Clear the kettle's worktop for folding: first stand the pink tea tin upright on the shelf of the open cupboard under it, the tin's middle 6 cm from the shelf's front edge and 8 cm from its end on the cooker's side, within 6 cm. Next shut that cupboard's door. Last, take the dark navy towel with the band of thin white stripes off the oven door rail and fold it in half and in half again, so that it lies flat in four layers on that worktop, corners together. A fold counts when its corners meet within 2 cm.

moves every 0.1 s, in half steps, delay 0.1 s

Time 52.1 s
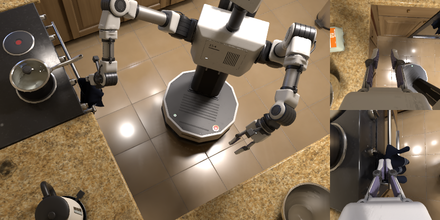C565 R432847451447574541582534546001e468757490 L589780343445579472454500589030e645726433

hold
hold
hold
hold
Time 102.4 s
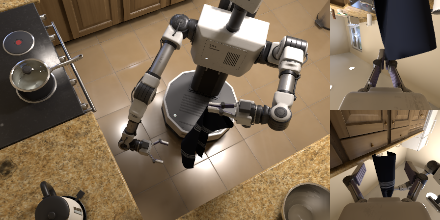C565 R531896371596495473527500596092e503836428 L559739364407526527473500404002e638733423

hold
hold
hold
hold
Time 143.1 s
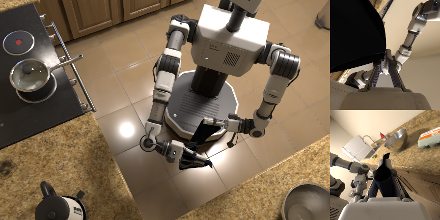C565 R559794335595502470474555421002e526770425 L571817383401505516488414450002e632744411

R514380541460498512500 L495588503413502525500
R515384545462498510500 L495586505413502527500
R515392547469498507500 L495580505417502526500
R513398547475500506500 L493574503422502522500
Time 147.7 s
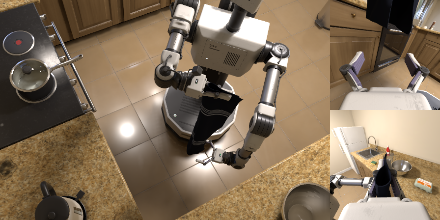C565 R569727370595500470470500405002e539728464 L576887372403491522523479595096e633816382

hold
hold
hold
hold
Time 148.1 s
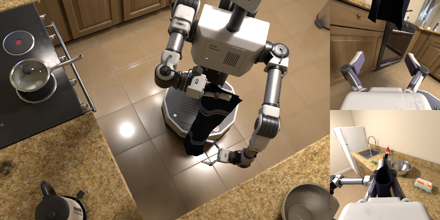C565 R569727370595500469469500405002e539728464 L580887371402491518520479596096e639816380

L502498502
hold
hold
hold
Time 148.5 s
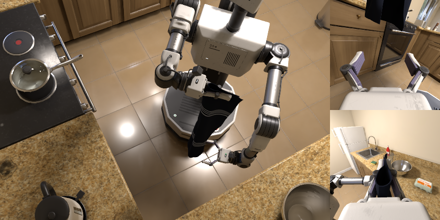C565 R569727370595500470470500405002e539728464 L581887372402491519520479596096e639816380

hold
hold
hold
hold
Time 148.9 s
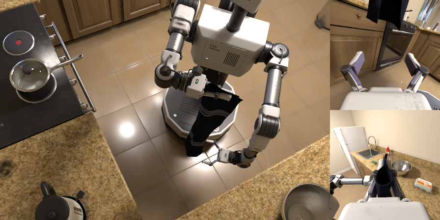C565 R569727370595500470470500405002e539728464 L581887372402491519520479596096e639816380

hold
hold
hold
hold
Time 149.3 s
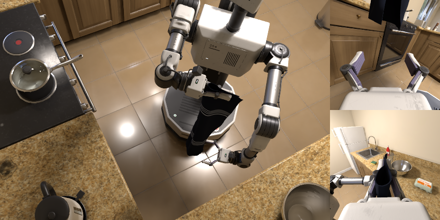C565 R569727370595500470470500405002e539728464 L581887372402491519520479596096e639816380

hold
hold
hold
hold
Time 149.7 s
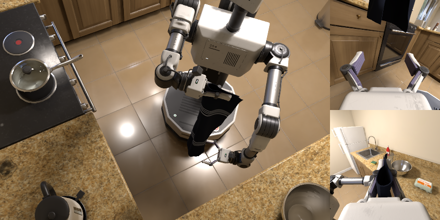C565 R569727370595500470470500405002e539728464 L581887372402491519520479596096e639816380

hold
hold
hold
hold
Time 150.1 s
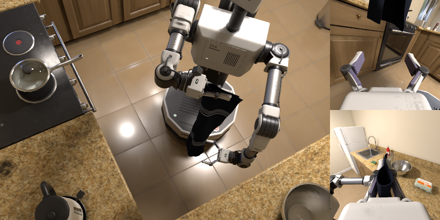C565 R569727370595500470470500405002e539728464 L581887372402491519520479596096e639816380

hold
hold
hold
hold
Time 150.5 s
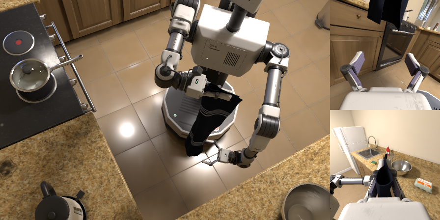C565 R569727370595500470470500405002e539728464 L581887372402491519520479596096e639816380

hold
hold
hold
hold
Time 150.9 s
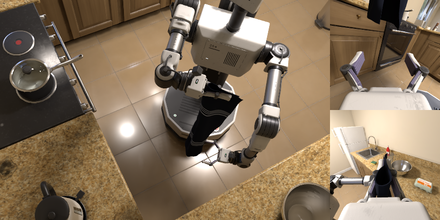C565 R569727370595500470470500405002e539728464 L581887372402491519520479596096e639816380

hold
hold
hold
hold
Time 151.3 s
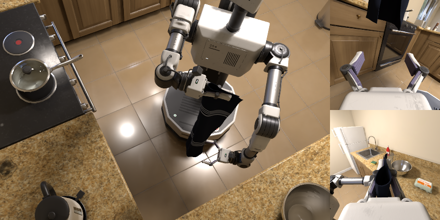C565 R569727370595500470470500405002e539728464 L581887372402491519520479596096e639816380

hold
hold
hold
hold
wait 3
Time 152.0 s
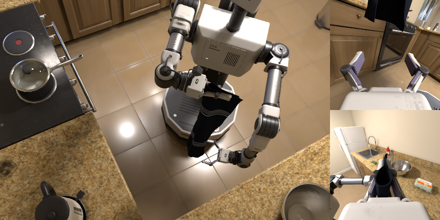C565 R569727370595500470470500405002e539728464 L581887372402491519520479596096e639816380

hold
hold
hold
hold
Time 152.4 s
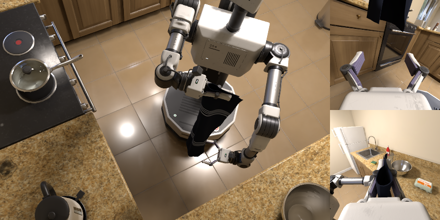C565 R569727370595500470470500405002e539728464 L581887372402491519520479596096e639816380

hold
hold
hold
hold
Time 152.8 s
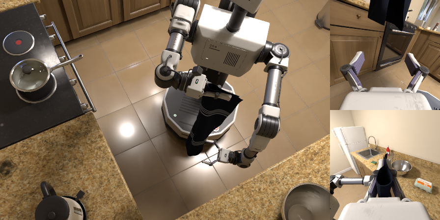C565 R569727370595500470470500405002e539728464 L581887372402491519520479596096e639816380

hold
hold
L494452499493502495500
L488408496486506488500
L483382495482508483500
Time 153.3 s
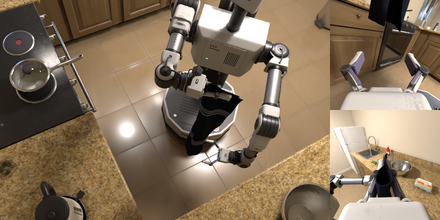C565 R569727370595500470470500405002e539728464 L581887372402491519520479596096e639812380

L484384498482508483500
L484384498484508487500
L486384496485506490500
L490382498489506492500
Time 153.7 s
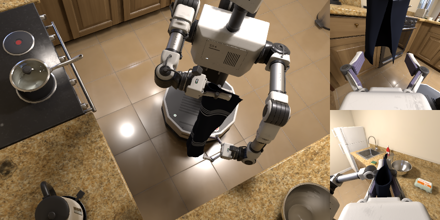C565 R569727370595500470470500405002e539728464 L577861370403505524523490597096e638784384

L492382499492506497500
L494382501494506499500
L494382501496504501500
L496384501498504502500
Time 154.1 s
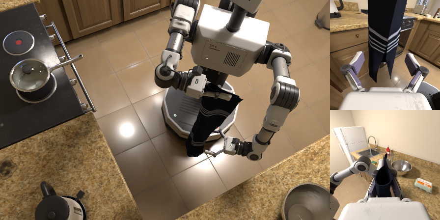C565 R569727370595500470470500405002e539728464 L575837369404511527526495596096e639762393

L496384501497504504500
L496382501495504503500
L496382501495504503500
L493384503
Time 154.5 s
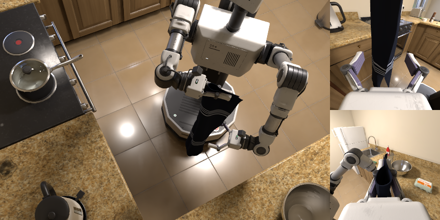C565 R569727370595500470470500405002e539728463 L574813369405511529528497596096e642747404

L490386502498502502496
L485388506498502502500
L483390507498502502494
L480396509
